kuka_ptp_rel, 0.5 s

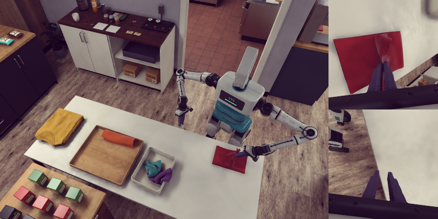R joints 8 73 -25 131 64 -75 -42, 358 -299 71, 21 14 -97, 98 -4 20, 26. L joints 56 93 -91 131 96 -33 44, 307 239 75, 20 -56 -80, 28 -75 60, 6. Torso joints 404. Base. Camera 1344 398 1721, -47 -43 -77, -67 74 -1

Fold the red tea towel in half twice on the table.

R: PTP_REL {A1 -0.01, A2 0.01, A3 0.00, A4 0.06, A5 -0.02, A6 -0.01, A7 0.05}
L: PTP_REL {A1 -2.48, A2 2.87, A3 -4.55, A4 -5.47, A5 17.60, A6 5.23, A7 -23.68}
L: GRIP(0.0)
